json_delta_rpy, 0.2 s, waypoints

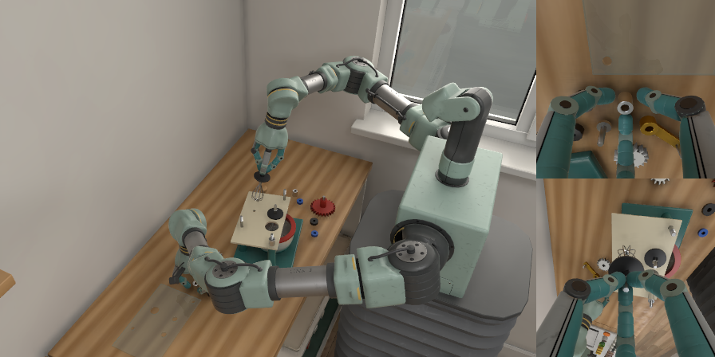R 522 -111 1133, 16 16 -97, -97 23 -12, 3, tips 0 -9 146, 9 5 146, -8 5 146. L 598 176 897, 0 0 -100, 86 50 0, 30, tips 0 23 147, 20 -11 146, -20 -11 146. Base. Camera 34 899 2039, 33 -69 -64, -90 -43 0

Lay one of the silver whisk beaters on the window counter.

{"right": {"position": {"x": 70.6, "y": -90.3, "z": -39.3}, "rotation": {"roll": 2.1, "pitch": -21.6, "yaw": 23.5}, "grip": 0.00, "thumb": {"thumb_x": 0.0, "thumb_y": 8.1, "thumb_z": -4.6}, "index": {"index_x": -10.3, "index_y": -5.6, "index_z": -6.4}, "middle": {"middle_x": 10.3, "middle_y": -5.5, "middle_z": -6.4}}, "left": {"position": {"x": -0.1, "y": 0.5, "z": 0.0}, "rotation": {"roll": 0.0, "pitch": 0.1, "yaw": 0.9}, "thumb": {"thumb_x": 0.0, "thumb_y": 0.1, "thumb_z": 0.0}, "index": {"index_x": -0.8, "index_y": 0.6, "index_z": 0.0}, "middle": {"middle_x": 0.1, "middle_y": -0.1, "middle_z": 0.0}}, "base": {"forward": 0.0, "left": 0.1, "turn_left": 0.0}}
